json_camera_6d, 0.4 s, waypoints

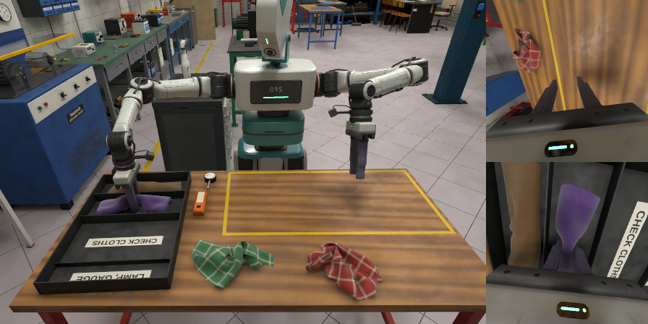R -383 154 1072, 2 85 53, 3 53 -85, 26. L 370 35 969, 2 98 21, 2 -21 98, 50. Base. Camera 1535, -2 -85 -53
{"right": {"position": [-0.383, 0.154, 1.072], "rotation": [0.999, -0.036, 0.014, 0.031, 0.530, -0.847], "gripper": 0.026}, "left": {"position": [0.370, 0.035, 0.969], "rotation": [-1.000, 0.015, 0.024, 0.020, -0.209, 0.978], "gripper": 0.050}, "base": [0.000, 0.000, 0.000]}

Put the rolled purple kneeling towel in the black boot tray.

{"right": {"position": [-0.384, 0.155, 1.072], "rotation": [0.999, -0.038, 0.015, 0.033, 0.531, -0.846], "gripper": 0.052}, "left": {"position": [0.370, 0.035, 0.968], "rotation": [-1.000, 0.015, 0.024, 0.020, -0.209, 0.978], "gripper": 0.050}, "base": [0.000, 0.000, 0.000]}
